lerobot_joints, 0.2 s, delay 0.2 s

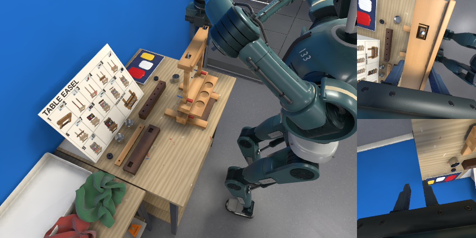R joints 85 75 -115 127 24 -50 -100, 456 -306 147, 68 1 -74, -1 100 0, 28. L joints 126 4 -112 77 129 -83 -27, 457 -26 378, 0 0 -100, -100 -1 0, 54. Torso joints 422. Base. Camera 248 690 921, 21 -53 -82, -92 -39 1
{"right_j1.pos": 85.2, "right_j2.pos": 75.3, "right_j3.pos": -114.8, "right_j4.pos": 126.8, "right_j5.pos": 24.1, "right_j6.pos": -50.2, "right_j7.pos": -99.8, "right_grip.pos": 25, "left_j1.pos": 125.7, "left_j2.pos": 4.2, "left_j3.pos": -112.4, "left_j4.pos": 76.9, "left_j5.pos": 129.5, "left_j6.pos": -82.5, "left_j7.pos": -26.5, "left_grip.pos": 49, "t1.pos": 422.3, "forward.pos": 0.0, "left.pos": 0.0, "turn_left.pos": 0.0}

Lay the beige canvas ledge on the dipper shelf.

{"right_j1.pos": 85.2, "right_j2.pos": 75.3, "right_j3.pos": -114.8, "right_j4.pos": 126.9, "right_j5.pos": 24.1, "right_j6.pos": -50.2, "right_j7.pos": -99.7, "right_grip.pos": 25, "left_j1.pos": 124.9, "left_j2.pos": 4.3, "left_j3.pos": -112.7, "left_j4.pos": 78.0, "left_j5.pos": 128.6, "left_j6.pos": -81.3, "left_j7.pos": -25.9, "left_grip.pos": 40, "t1.pos": 422.4, "forward.pos": -0.1, "left.pos": 0.0, "turn_left.pos": 0.0}
